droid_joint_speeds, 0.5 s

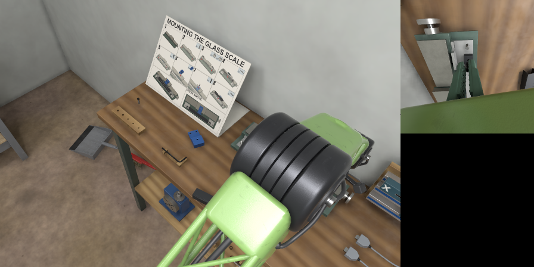R joints 3 57 77 0 46 76, 1024 -53 943, 0 0 -100, -98 -18 0, 9. Torso joints 755. Base. Camera 406 -103 1851, 46 42 -78, 67 -74 0

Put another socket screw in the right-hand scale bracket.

[0.00, 0.02, 0.02, 0.00, -0.03, 0.00, 1.00, 0.000, 0.000, 0.000, 0.000]
